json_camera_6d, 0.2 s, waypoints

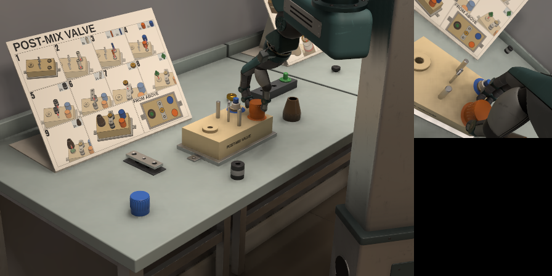R 119 -81 1649, 7 94 33, -62 -22 76, 36, tips 16 23 124, 21 72 125, 4 75 126. Base. Camera 731, 1 -90 -43
{"arm": {"position": [0.119, -0.081, 1.649], "rotation": [-0.784, 0.259, -0.564, -0.617, -0.222, 0.755], "gripper": 0.036, "thumb": [0.016, 0.023, 0.124], "index": [0.021, 0.072, 0.125], "middle": [0.004, 0.075, 0.126]}, "base": [0.000, 0.000, 0.000]}

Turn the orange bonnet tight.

{"arm": {"position": [0.131, -0.093, 1.673], "rotation": [-0.826, 0.233, -0.513, -0.560, -0.240, 0.793], "gripper": 0.032, "thumb": [0.016, 0.023, 0.124], "index": [0.021, 0.069, 0.126], "middle": [0.004, 0.070, 0.125]}, "base": [0.000, 0.000, 0.000]}
